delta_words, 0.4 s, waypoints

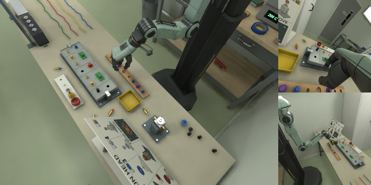R -68 688 521, -6 100 -3, -96 -6 -28, 13, tips 19 33 149, 21 79 150, 8 52 90, -13 49 79. Camera 799, 4 88 47, 100 -4 0

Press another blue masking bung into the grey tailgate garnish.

R right 65 down 49 near 24 tipaway 0 open 1t500500500i500501500m500500500r500500500
